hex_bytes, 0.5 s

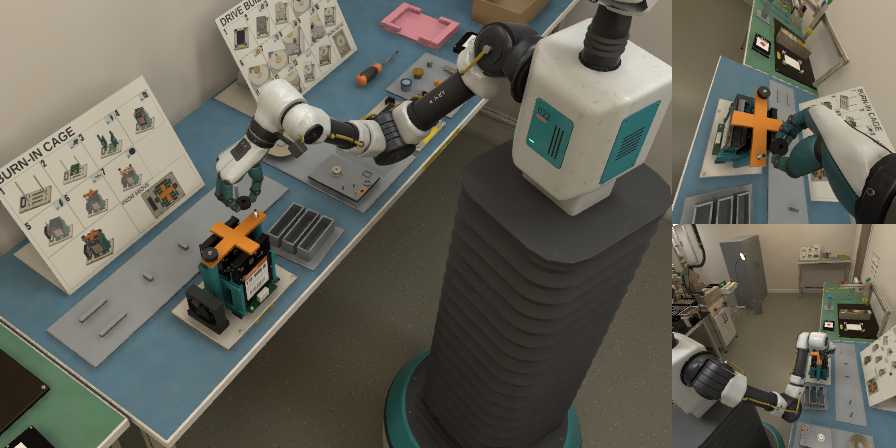R -179 1072 1030, 0 100 0, -87 0 -49, 21, tips 15 28 125, 24 64 126, 7 63 125, -10 43 56, -22 42 51. Base. Camera 2154, 1 74 67, 100 -1 0

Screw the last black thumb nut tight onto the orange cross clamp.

7FB80880A800800800EF881E809800800800800800800800800800800800800800800800800
